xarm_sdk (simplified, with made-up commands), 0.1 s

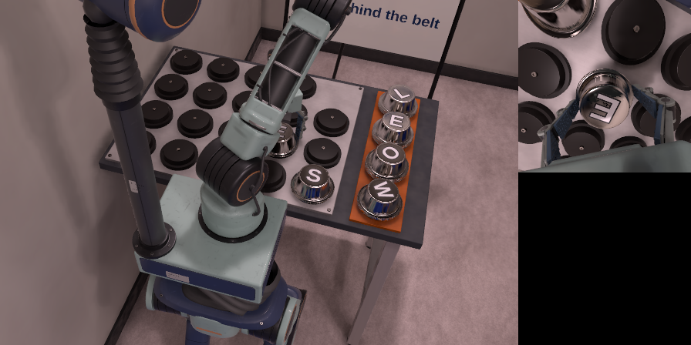R 415 -10 20, 0 0 -100, -61 79 0, 115. Base. Camera -604 -212 1127, 62 15 -77, 27 -96 3
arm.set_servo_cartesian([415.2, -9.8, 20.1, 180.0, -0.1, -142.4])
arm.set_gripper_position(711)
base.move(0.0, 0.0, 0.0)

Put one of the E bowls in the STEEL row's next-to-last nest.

arm.set_servo_cartesian([415.3, -9.8, 20.3, 179.9, 0.0, -142.3])
arm.set_gripper_position(805)
base.move(-0.2, 0.0, 0.0)
